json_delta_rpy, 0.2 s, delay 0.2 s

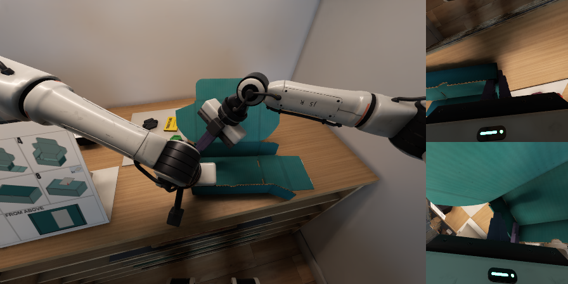R 467 53 88, -1 54 -84, -62 -66 -42, 0. L 386 60 32, 34 1 -94, -3 100 0, 9. Base. Head 0 49. Camera 147 0 496, 66 0 -75, 0 -100 0

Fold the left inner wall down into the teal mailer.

{"right": {"position": {"x": 0.0, "y": -0.5, "z": -5.2}}, "left": {"position": {"x": 0.0, "y": 0.1, "z": 0.4}, "grip": 0.05}}
